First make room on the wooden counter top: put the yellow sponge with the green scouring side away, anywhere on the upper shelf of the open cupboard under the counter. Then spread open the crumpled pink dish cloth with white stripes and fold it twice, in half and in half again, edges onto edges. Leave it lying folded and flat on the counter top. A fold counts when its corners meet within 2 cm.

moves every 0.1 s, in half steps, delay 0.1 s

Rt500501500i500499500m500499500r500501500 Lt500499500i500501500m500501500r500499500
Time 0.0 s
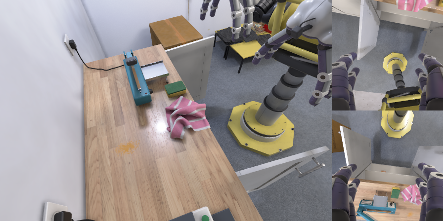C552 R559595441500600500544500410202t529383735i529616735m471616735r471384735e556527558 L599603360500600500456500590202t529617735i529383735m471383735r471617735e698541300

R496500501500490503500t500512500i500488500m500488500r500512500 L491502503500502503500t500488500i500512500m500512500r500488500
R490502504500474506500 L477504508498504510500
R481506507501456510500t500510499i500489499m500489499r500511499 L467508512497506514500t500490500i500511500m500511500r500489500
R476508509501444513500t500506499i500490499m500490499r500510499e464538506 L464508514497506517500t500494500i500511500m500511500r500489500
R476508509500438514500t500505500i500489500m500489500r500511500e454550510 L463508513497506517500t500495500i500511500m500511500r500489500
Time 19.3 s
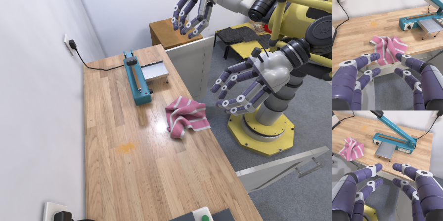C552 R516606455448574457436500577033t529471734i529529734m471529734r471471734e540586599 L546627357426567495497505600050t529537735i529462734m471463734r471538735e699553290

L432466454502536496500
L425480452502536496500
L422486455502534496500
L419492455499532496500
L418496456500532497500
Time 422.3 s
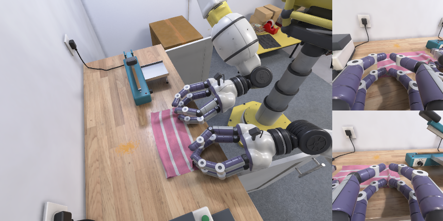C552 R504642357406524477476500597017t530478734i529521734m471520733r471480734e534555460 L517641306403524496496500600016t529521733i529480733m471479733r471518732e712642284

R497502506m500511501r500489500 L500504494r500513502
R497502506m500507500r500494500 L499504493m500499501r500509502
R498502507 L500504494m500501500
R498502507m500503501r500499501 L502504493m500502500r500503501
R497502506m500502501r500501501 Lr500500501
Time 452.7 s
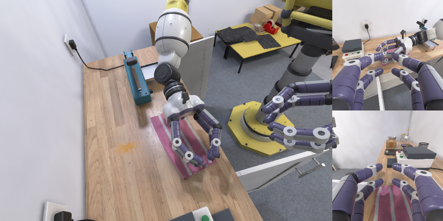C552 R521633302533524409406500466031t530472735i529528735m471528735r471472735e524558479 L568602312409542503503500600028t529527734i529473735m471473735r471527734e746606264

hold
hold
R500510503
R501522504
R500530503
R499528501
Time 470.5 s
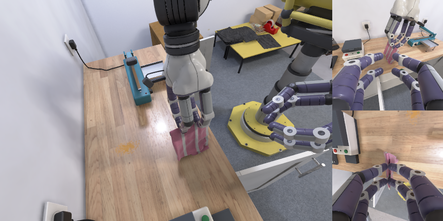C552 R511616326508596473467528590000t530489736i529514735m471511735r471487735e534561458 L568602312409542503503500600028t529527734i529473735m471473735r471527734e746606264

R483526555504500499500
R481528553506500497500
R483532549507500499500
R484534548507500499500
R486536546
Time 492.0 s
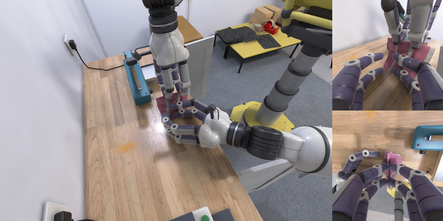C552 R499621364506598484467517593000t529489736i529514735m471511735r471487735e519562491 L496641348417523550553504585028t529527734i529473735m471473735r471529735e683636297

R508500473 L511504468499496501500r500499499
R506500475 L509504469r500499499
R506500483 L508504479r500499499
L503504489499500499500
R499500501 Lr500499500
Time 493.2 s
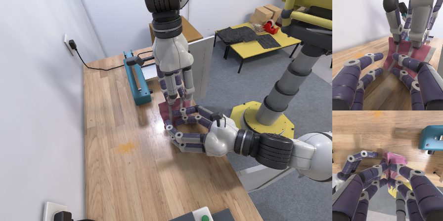C552 R501621358506598483467518593000t529489736i529514735m471511735r471487735e521561485 L499641340416524548551505586028t529527734i529473735m471473735r471527734e686636294

R506522478504500502500 L515504455500492500500e529494478
R509520478504500502500 L517504457500492500500
R506518480503502503500 L518504458497492500500
R505518479503500503500 L518504455497492500500
R506520478503500503500 L517504454500492500500
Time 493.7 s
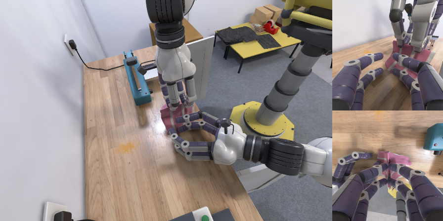C552 R503625353505599486467515593000t529489736i529514735m471511735r471487735e523563478 L502641330413524542544505589028t529527734i529473735m471473735r471527735e693634289

R506520478504500502500 L517504457500494500500
R508520479 L517502457497492500500
R508522476503500503500 L517504457499492499500
R508526476504500504500 L517504457500490500500
R509528475506500503500 L517504457500490500500
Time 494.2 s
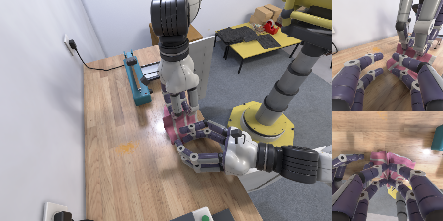C552 R504631347504599489467511594000t529489736i529514735m471511735r471487735e527564470 L507641319410524536538505593028t529527734i529473735m471473735r471527735e700632284

R506528475506500503500 L518502458497488500500
R506530475506500503500 L518502458497488500500
R509530472507500504500 L520504460500488500500
R509532472507500504500 L521504458500488500500
R509530475507500504500 L520502460499486499500
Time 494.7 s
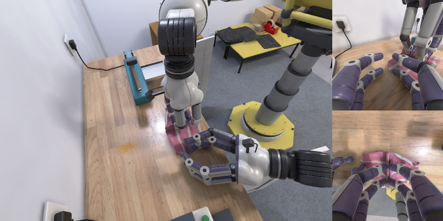C552 R506639341502600495466505594000t529489736i529514735m471511735r471487735e533567459 L511641308406524526528504596028t529527734i529473735m471473735r471527735e708629279

R506526478507502504500 L515502464499488499500
R505516485 L508502479
L503502492
Lr500500501
Lr500500501
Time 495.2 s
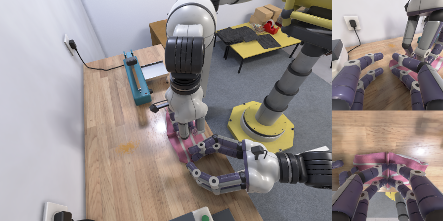C552 R508644336501600500467500594000t529489736i529514735m471511735r471487735e539568450 L514641300405524519520504598028t529527734i529473735m471473735r471527735e712627277

Lr500501500
hold
hold
Rt500526486i500463480m500465481r500536481
Rt500507493i500485491m500487491r500514491
Rt500487498i500508498m500511498r500491498
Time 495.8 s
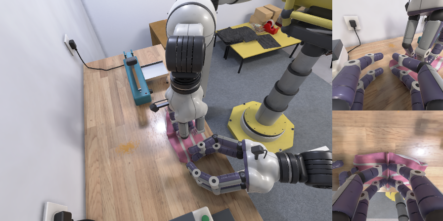C552 R508644336500600500467500594000t529489736i529514735m471511735r471487735e538568450 L514641300405524519520504598028t529527734i529473735m471473735r471527735e712627277

Rt500482500i500516500m500518500r500483500
Rt500481502i500520502m500521502r500480502
Rt500491501i500512502m500512502r500489502
Rt500498500i500503501m500503501
Rt500501500i500499500r500501500
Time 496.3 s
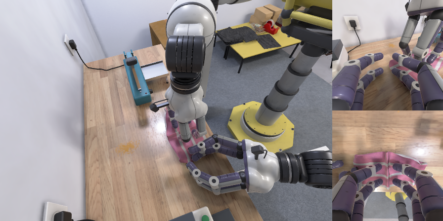C552 R508644336500600500467500594036t529469735i529531735m471531734r471469734e538568450 L514641300405524519520504598028t529527734i529473735m471473735r471527735e712627277

Rm500499500
Rt500501500
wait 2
R500492500
R500478500
R500468500
R500464500 Lr500500499
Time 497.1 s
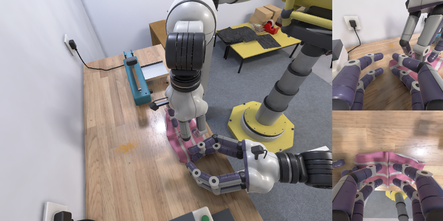C552 R508641336500600499467500594034t529470735i529530735m471530735r471470734e538567450 L514641300405524519520504598028t529527734i529473735m471473735r471527735e712627277

R500466508500498503500
R502466520498500507500
R506472536497500511500 Lr500500501
R510480551495500515500
R512488563492500518500
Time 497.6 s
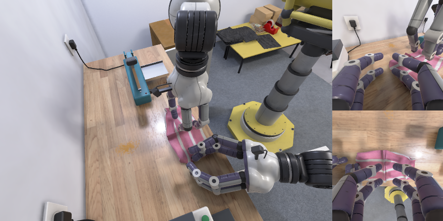C552 R509633341493600498467500594034t529470735i529530735m471530735r471470734e534562457 L514641300405524519520504598028t529527734i529473735m471473735r471527734e712627277

R513494570492500518500
R513496570494500517500
R514496567494500517500
R512496568494500517500
R511496570497500517500
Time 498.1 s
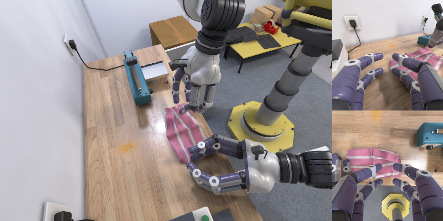C552 R511631359471595489467501594034t529470735i529530735m471530735r471470734e522557483 L515641300405524519520504598028t529527734i529473735m471473735r471527735e712627277

R511496561497500514500e487482559
R511498550498500513500
R506498533501500507500
hold
hold
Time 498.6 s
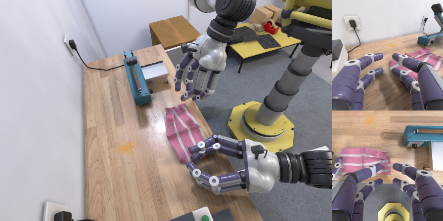C552 R513629372459590484466501594034t529470735i529530735m471530735r471470734e518554499 L514641300405524519520505598028t529527734i529473735m471473735r471527735e712627277

R499502499
hold
R499500501500500500500
R499502501500500503500t500505500i500495500m500495500r500505500
R494506500495498513500
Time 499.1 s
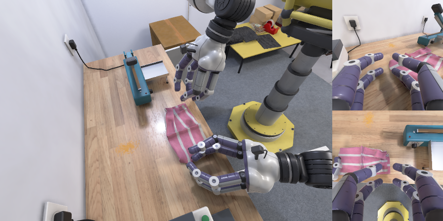C552 R513630372460590486466500594034t529470735i529530735m471530735r471470734e518554498 L514641300405524519520504598028t529527734i529473735m471473735r471527735e712627277

R487510498494496522500t500505500i500495500m500495500r500505500
R486514500492494529500t500505500i500495500m500495500r500505500
R484514498491492531500t500505500i500495500m500495500r500505500
R486516500492492532500t500505500i500495500m500495500r500505500
R486516500492494532500t500505500i500495500m500495500r500505500
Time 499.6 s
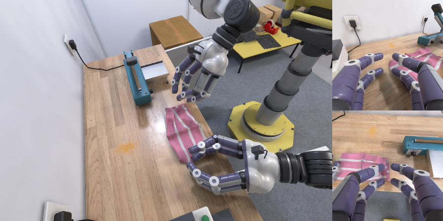C552 R509632371441578478462498593017t529480735i529521735m471521735r471478735e518554500 L514641300405524519520504598028t529527734i529473735m471473735r471527735e712627277

R486516497491494531500t500505500i500495500m500495500r500505500
R484518498492494529500t500505500i500495500m500495500r500505500
R484522498494494525500t500505500i500495500m500495500r500505500 Lr500501499
R489526497495496518500t500505500i500495500m500495500r500505500
R493526498t500504500i500494500m500495500r500505500 Lr500501500
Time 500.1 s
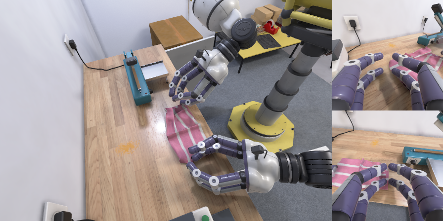C552 R504636370425559469458495591001t529488735i529514735m471514735r471486735e517558500 L514641300405524519520504598028t529527734i529473735m471473735r471527734e712627277

R496524498t500501499i500498499m500498499r500501499e500506494
R497522497t500509496i500487494m500488495r500512495
R499520499500498500500t500504498i500495497m500495498r500505498
R497514508t500514494i500481491m500481492r500519492
R497506517t500523489i500467483m500468483r500532483
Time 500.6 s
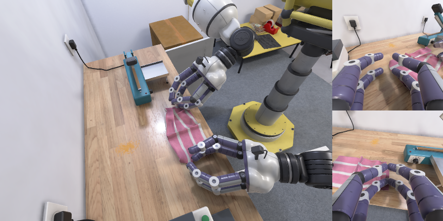C552 R503642370424557468458494590000t529490734i529511734m471511734r471489734e517561498 L514641300405524519520504598028t529527734i529473735m471473735r471528734e712627277

R498502521t500528485i500460477m500461477r500539478
R497502520i500460478 Lr500500501
R497502520 L500502500
R499502520
R504502519
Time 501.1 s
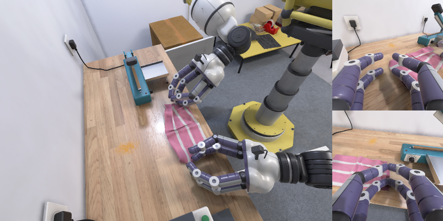C552 R502642375424557468457495590000t529492734i529510734m471509733r471491733e516561503 L515641300405524519520504598028t529527734i529473735m471473735r471527735e712627277

R504502519
R504502519
R505502517
R502502511
hold
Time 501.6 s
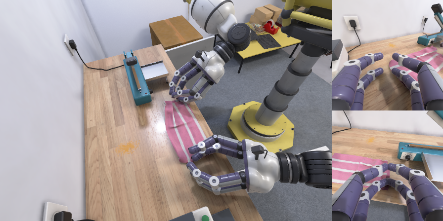C552 R504642380425557468457495590000t529492734i529510734m471509733r471491733e515561507 L515641300405524519520504598028t529527734i529473735m471473735r471527735e712627277

hold
hold
R500484500t500526486i500462478m500463479r500537479
R500470500t500514492i500476487m500477487r500523487 Lr500501499
R499474499t500494498i500500497m500502497r500498497
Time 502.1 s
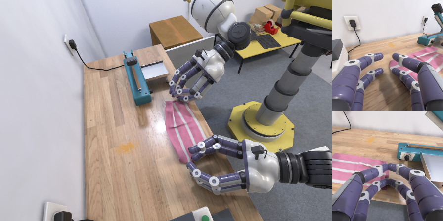C552 R504640380424557468458494590000t529492734i529510734m471509733r471490733e515561508 L514641300405524519520504598028t529527734i529473735m471473735r471527735e712627277

R499488499501500499500t500481501i500516501m500517501r500483501
R496486496504490493500t500482502i500518502m500518502r500482502
R493470493509480486500e501466548 Lr500500501
R490468493513470479500e501466568
R489480488515464475500e499480575
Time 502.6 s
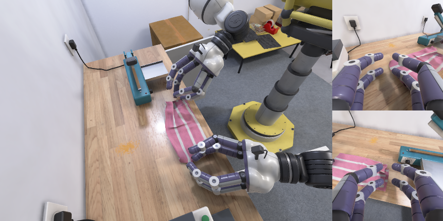C552 R503634379431563465449493586029t529472735i529527735m471527734r471473734e516556513 L514641300405524519520505598028t529527734i529473735m471473735r471527734e712627277

R486490488514462474500e499490569
R486490488514460474500
R489490488512458475500
R489496491511456479500
R487500493506456483500
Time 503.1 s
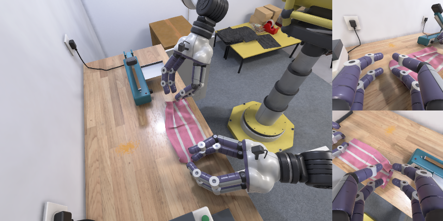C552 R502632375461581457421495561031t529472735i529528735m471528734r471472734e516552527 L515641300405524519520504598028t529527734i529473735m471473735r471527735e712627277

R487504493502454487500
R489506494497454491500
R489508497495452494500
R490512498492452497500
R489512500492454500500e496538528
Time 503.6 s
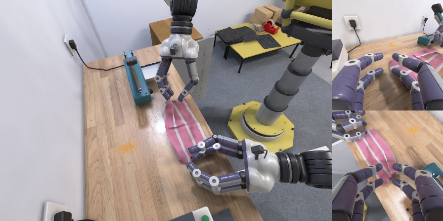C552 R501634373489585448403501522031t529472735i529528735m471528734r471472734e515559534 L515641300405524519520504598028t529527734i529473735m471473735r471527735e712627277

R492512500492460500500e497532514
R494510500493468498500
R496506498494482500500
R497502500497494500500
hold
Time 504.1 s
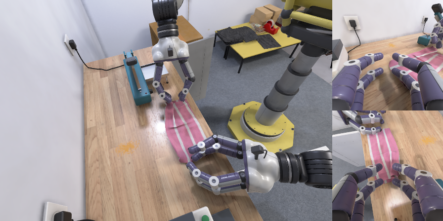C552 R500636373505582443400502494031t529472735i529528735m471528734r471472734e514567538 L514641300405524519520504598028t529527734i529473735m471473735r471527735e712627277

hold
hold
hold
R504506493500510500500t500503499i500496499m500497499r500502499
R505514487500516500500t500506498i500492498m500493498r500506498
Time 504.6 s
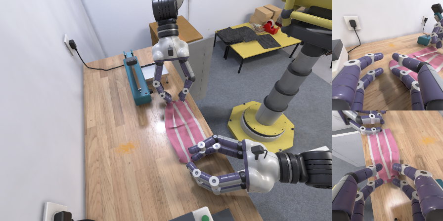C552 R500636373504582442400502495031t529472735i529528735m471528734r471472734e514567538 L514641300405524519520504598028t529527734i529473735m471473735r471527735e712627277

R505518487500514500500t500502499i500497499m500498499r500502499
R502518493500510500500t500503499i500495498m500495499r500505499
R501518499t500498501i500504501m500503501r500498501
R500518500t500498501
R499520501
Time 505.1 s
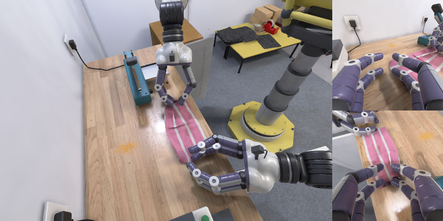C552 R501640371499582442400502505023t529475734i529524733m471524733r471476733e514567536 L514641300405524519520504598028t529527734i529473735m471473735r471527735e712627277

R499520501r500499501
Lr500500499
Rm500501501
hold
hold
R503508503500494500500t500491500i500509500m500512501r500490500
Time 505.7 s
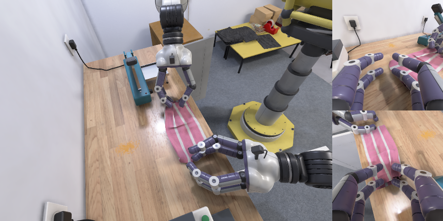C552 R501643371499582442400502504027t529474734i529526734m471525734r471474734e513568537 L514641300405524519520504598028t529527734i529473735m471473735r471527734e712627277

R505508506500488500500m500513501r500488500 Lr500500501
R505506509500486500500m500514501r500488500
R507506510501484499500i500502500m500512502r500491501 Lr500500501
R505506509501486499500
R504508507499488499500m500507502
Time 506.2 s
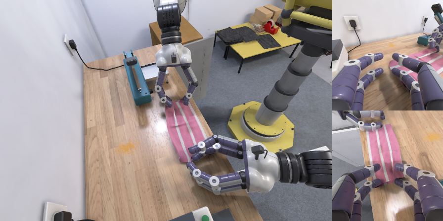C552 R503643373505582443400501493044t529465734i529535734m471537734r471461734e513569538 L515641300405524519520504598028t529527734i529473735m471473735r471527735e712627277

R503508506499490499500m500505502r500499500
R501508504501494499500r500501500
R500508503m500503502e500496497 Lr500501500
Rm500502502r500503500e500496497
Rm500501502r500503501
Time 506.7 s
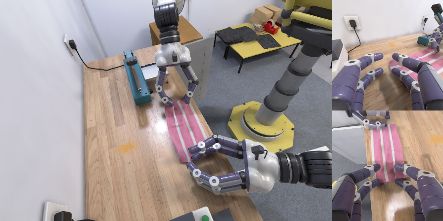C552 R503642373508582443401501488044t529465734i529535734m471539735r471461734e513570538 L515641300405524519520504598028t529527734i529473735m471473735r471527735e712627277

Rm500500501r500503500
Rm500500501
hold
R500508503t500493500i500507500m500506500r500495500
R500494503m500508500r500494500
R500480503m500509500
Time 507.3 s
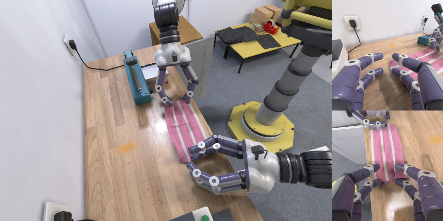C552 R503642374508582443401501487052t529461734i529538734m471539735r471462735e513570538 L515641300405524519520504598028t529527734i529473735m471473735r471527735e712627277

R500466500500498500500m500504500
R500462497501496504500m500499499
R503474492504490510500m500497499
R506490486507482519500
R509500483508478523500m500498500
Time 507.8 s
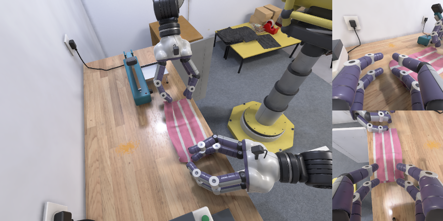C552 R503635373507583445402496482058t529458734i529542734m471544734r471458735e514567537 L514641300405524519520505598028t529527734i529473735m471473735r471527734e712627277

R509502483508480526500e501474466
R509504483508480526500e502472470
R509506483508482523500
R505514487505486517500
R503518492504490513500
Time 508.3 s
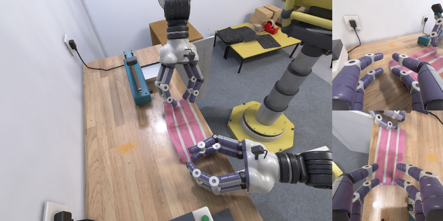C552 R505636369498587451410477463058t529458734i529542734m471542734r471458735e514562529 L514641300405524519520504598028t529527734i529473735m471473735r471527734e712627277

R503524497
R501522499
R500516500
hold
hold
